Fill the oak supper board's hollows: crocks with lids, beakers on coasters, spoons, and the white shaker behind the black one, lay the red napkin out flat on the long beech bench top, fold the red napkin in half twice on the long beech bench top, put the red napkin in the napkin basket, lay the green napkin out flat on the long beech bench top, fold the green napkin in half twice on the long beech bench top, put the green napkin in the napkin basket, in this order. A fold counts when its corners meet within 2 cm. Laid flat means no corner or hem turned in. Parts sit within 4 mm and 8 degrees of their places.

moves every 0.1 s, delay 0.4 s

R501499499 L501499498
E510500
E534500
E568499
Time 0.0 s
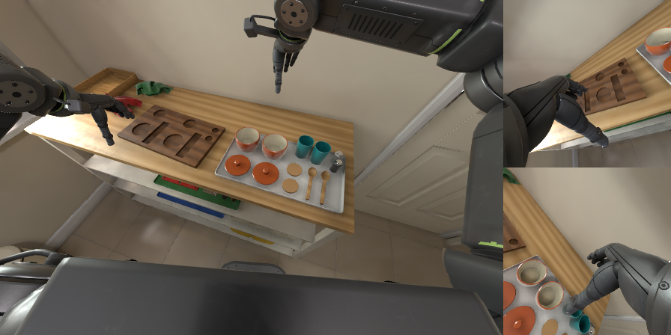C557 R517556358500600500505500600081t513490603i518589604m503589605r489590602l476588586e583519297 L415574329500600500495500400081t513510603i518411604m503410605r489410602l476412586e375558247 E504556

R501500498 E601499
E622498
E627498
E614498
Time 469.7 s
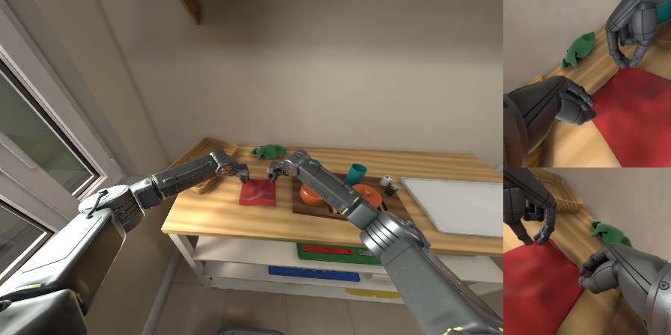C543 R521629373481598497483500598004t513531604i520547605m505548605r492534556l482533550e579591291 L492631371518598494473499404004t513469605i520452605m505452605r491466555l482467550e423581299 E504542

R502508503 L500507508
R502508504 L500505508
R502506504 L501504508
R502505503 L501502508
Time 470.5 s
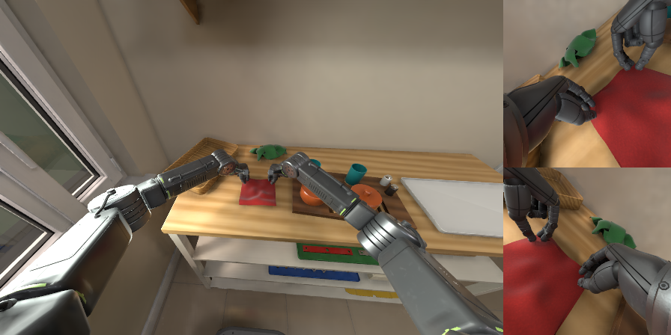C543 R522633374481598497483500598005t512531604i520547605m505548605r492534555l482533550e578591291 L493634376518598494472499404004t513469605i520452605m505452605r491466555l482467550e427582300 E504542

R502502501 L501501504
R502502500
L500501501
Rm500502501 Lm501499501
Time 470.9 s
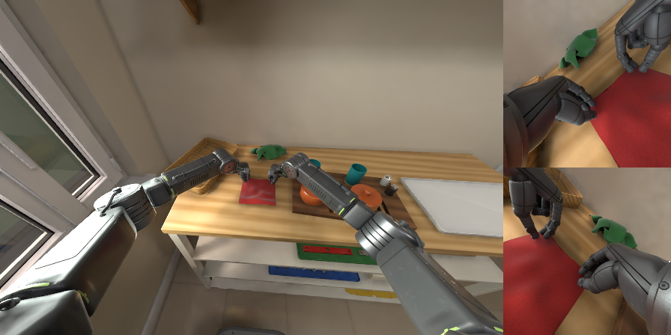C543 R522634376481598497483500598004t512531604i520547605m505547605r492534555l482533550e577592291 L493634378518598494473499404004t513469605i520452605m505453605r491466555l482467550e430582301 E504542

hold
Lm501498502
Rm500503501
Rm500503502 Lm500497502
hold
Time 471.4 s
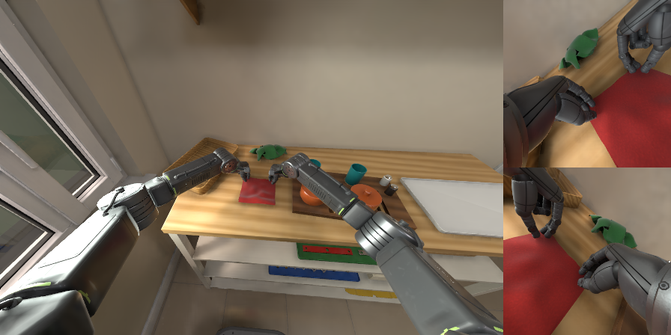C543 R523634376481598497483500598004t512531604i520548605m505547605r492534555l482533550e577592291 L493634379518598495473500404004t513469605i520452605m506454605r491466555l482467550e431582302 E504542

Ri500501500m500504502 L500500499t500500499m500496501
R501497500m500505502 L500497499m500495502
R501493499500499500500t500497500i500503500m500508502 L499492498t499503499i500497500m500493501
R503485498 L496484496501500499500t500503500m500493501
R504478495500499501500t500496500i500503500m500507501 L492477493501500498500t500504500i500496500m500494500
R506473491500500502500t500496500i500504500m500502499 L489473489501500497500t500504501i500496501m500497500
R507471488501500503500m500500499e518492497 L486472486500500496500t500504500i500496500
R508471487501500504500t500495500i500506500m500502499 L486473485500500496500t500505500i500495500m500498499
R508473487501499504500i500504500m500501499 L486475485500500496500t500503500i500497499m500499499
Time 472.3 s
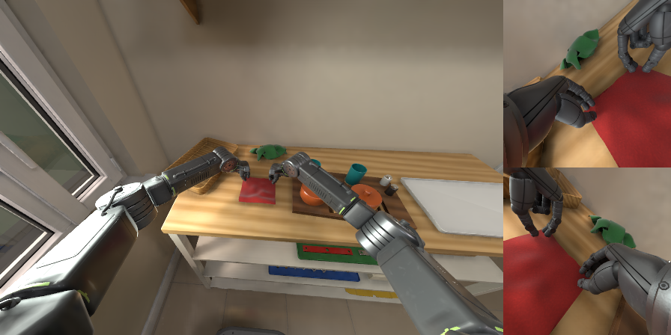C543 R523632376481598497482500598011t512528604i520550605m505554606r492534555l482533550e578591291 L492632378518598495473500404011t513472604i520450605m506447606r491466555l482467550e428581301 E504542

R507478489500499504500t500495500i500504500m500503500 L488480487500501496500t500504501i500496500m500497500
R505483491 L491484490t500503500
Lt500502500
L497495496
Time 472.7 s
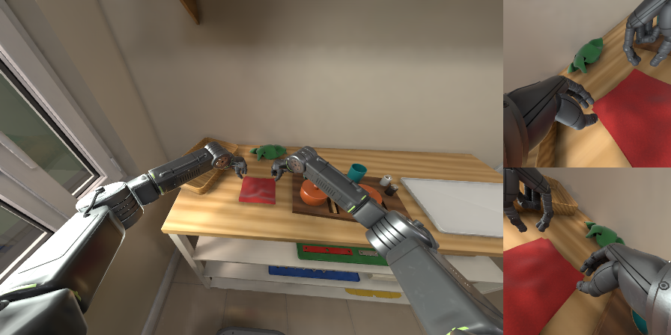C543 R526624373478598498482498598020t512523604i520556605m505556605r492534555l482533550e585589290 L489623375522597496473502404020t513477604i520444605m506444605r491466555l482467550e420579299 E504542

hold
hold
hold
L502499493500500501500t500503500i500497500m500497500
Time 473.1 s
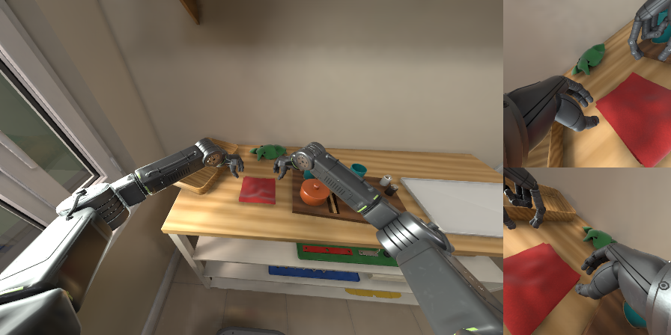C543 R527619371475597497481498598026t512520604i520558605m505558605r492534555l482533550e587588289 L486619372525597496472503404026t512480604i520441605m506441605r491466555l482467550e416578297 E504542

L505500487500500503500e499497501
L509501476499501505500t500508500i500493500m500493500e498496500
L513501467499501507500t500502500i500498500m500498500
L516502461498502509500t500506500i500494500m500494500
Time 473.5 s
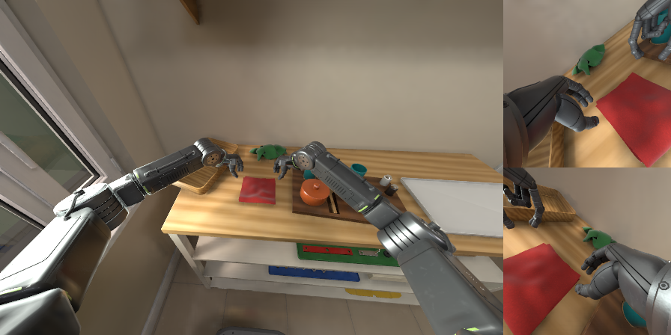C543 R527618370475597497481498598026t512520604i520558605m505558605r492534555l482533550e588588289 L486619372525597495472503404027t512481604i520441605m506441606r491466555l482467550e416578297 E504542

L518503457498502510500t500502500i500498500m500498500
L520506457498502509500t500507500i500493500m500493500
L522509458498502508500t500502500i500499500m500499500
L524514462t501506500i500494500m500494500
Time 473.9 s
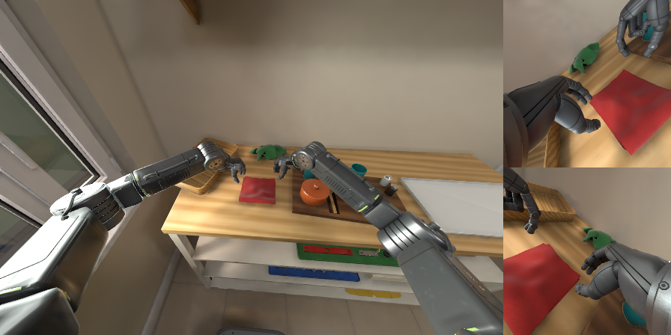C543 R527619370475597497481498598026t512520604i520558605m505558605r492534555l482533550e588588289 L489620363518598494471500404038t512486604i520435605m506435606r491466555l482467550e415577296 E504542

L525516466t501502500i500498500m500498500
L522516473t500507500i500493500m500493500
L516513480t500511500i500490500m500489500
L510513488500500500500t500512500i500488500m500488500
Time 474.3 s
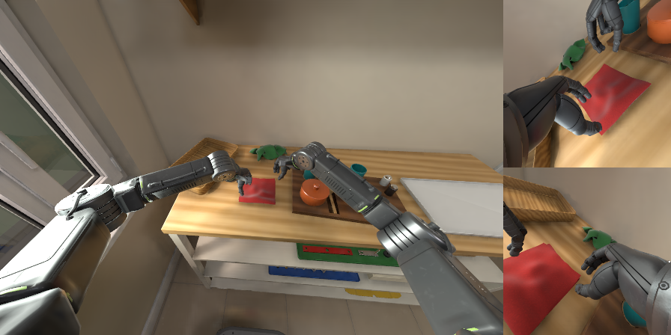C543 R527619370475597497481498598026t512520604i520558605m505558605r492534555l482533550e587588289 L496622351509599492470495405048t512491604i520430605m506430606r491466555l482467550e417579297 E504542

L505515494
L502516497
L501516498e502504499
L500513499e502503500
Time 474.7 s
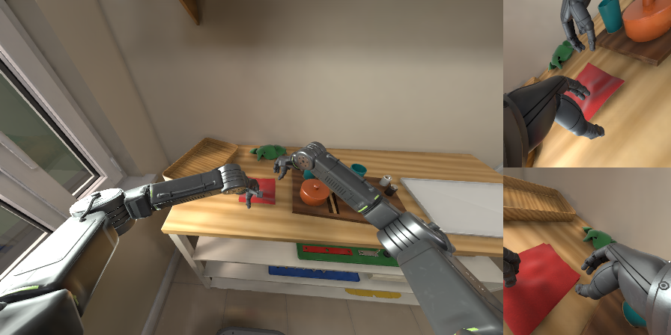C543 R527619371475597497481498598026t512520604i520558605m505558605r492534555l482533550e587588289 L502627344508599492469495405071t513502605i520418606m506419606r491466555l482467550e420582297 E504542

L500510500
L500507500
L500506498
L500504495
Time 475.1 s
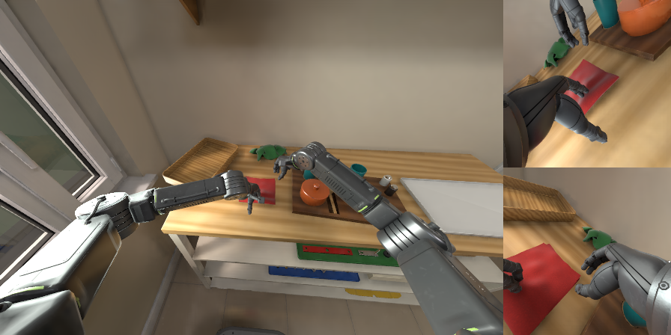C543 R527619371475597497481498598026t512520604i520558605m505558605r492534555l482533550e587588289 L502632344508599492469495405078t513506605i520415605m506416606r491466555l482467550e421584297 E504542

L499502491
L498502485
L498501479m500502500
L498501473
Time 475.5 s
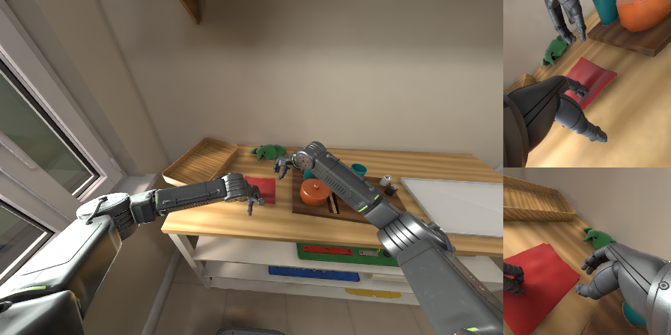C543 R527618371475597497481498598026t512520604i520558605m505558605r492534555l482533550e587588289 L502634343509599492469495405078t513506604i520415605m506415605r491466555l482467550e421585296 E504542

L497501469m499504500
L497501467
L498500467m499504500
L498500468500500500500
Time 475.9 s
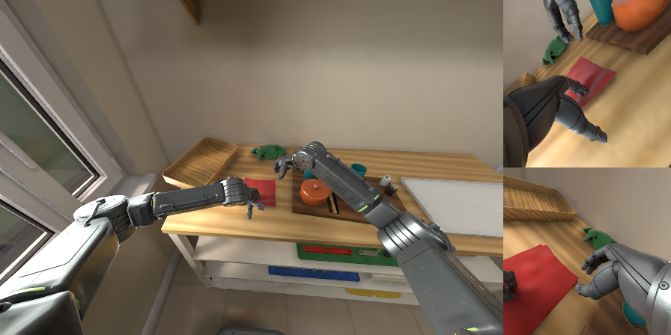C543 R527619371475597497481498598026t512520604i520558605m505558605r492534555l482533550e587588289 L502634338509599493469496405079t513506604i520415605m506413605r491466555l482467550e419586295 E504542

L498501471502500500500m500503501e493504494
L498503474506499498500
L498506476511499496500
L498508479516498494500m501502501
